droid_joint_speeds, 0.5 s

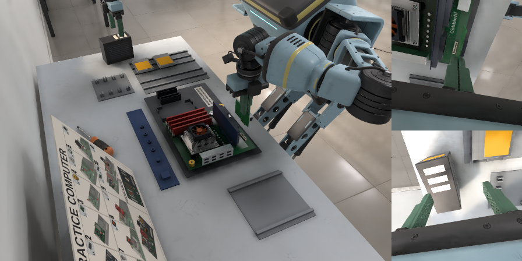R joints 127 50 -85 71 -89 99 -166, 602 -406 149, 0 2 -100, -13 99 2, 87. L joints 135 64 -93 132 101 -93 -21, 382 262 133, -1 0 -100, -100 -1 1, 1. Torso joints 348. Base. Camera 811 910 732, -29 -69 -66, -92 40 -2

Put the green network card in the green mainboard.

[-0.05, -0.01, -0.02, -0.19, -0.05, -0.05, -0.19, 0.23, -0.15, 0.08, -0.07, 0.01, -0.19, 0.09, -0.08, 1.00, 0.000, 0.000, 0.000, 0.000]
